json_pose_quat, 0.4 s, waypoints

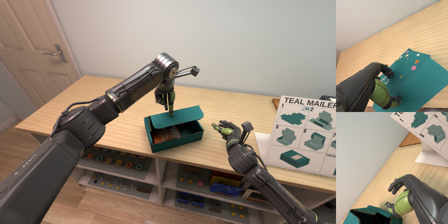R 561 -225 974, 82 50 -27, 44 -86 -25, 29, tips 15 25 125, 24 69 125, 6 69 125, -10 41 66, -21 39 59. L 591 -9 1033, -30 -7 -95, -94 -15 31, 60, tips 15 -10 124, 23 -84 125, 6 -84 125, -10 -40 66, -21 -39 60. Base. Head 0 41. Camera 108 -2 1450, 75 0 -66, 0 -100 0
{"right": {"position": [0.561, -0.225, 0.974], "rotation": [0.239, -0.788, -0.110, -0.556], "gripper": 0.029, "thumb": [0.015, 0.025, 0.125], "index": [0.024, 0.069, 0.125], "middle": [0.006, 0.069, 0.125], "ring": [-0.010, 0.041, 0.066], "little": [-0.021, 0.039, 0.059]}, "left": {"position": [0.591, -0.009, 1.033], "rotation": [0.128, 0.753, -0.639, -0.094], "gripper": 0.060, "thumb": [0.015, -0.010, 0.124], "index": [0.023, -0.084, 0.125], "middle": [0.006, -0.084, 0.125], "ring": [-0.010, -0.040, 0.066], "little": [-0.021, -0.039, 0.060]}, "base": [0.000, 0.000, 0.000], "head": [-0.001, 0.720]}

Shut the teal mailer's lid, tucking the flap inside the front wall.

{"right": {"position": [0.562, -0.224, 0.974]}, "left": {"position": [0.590, -0.010, 1.027], "rotation": [0.210, 0.731, -0.636, -0.126], "gripper": 0.062, "thumb": [0.015, -0.008, 0.125], "index": [0.023, -0.086, 0.125], "middle": [0.006, -0.086, 0.125], "little": [-0.021, -0.040, 0.059]}, "head": [0.002, 0.720]}
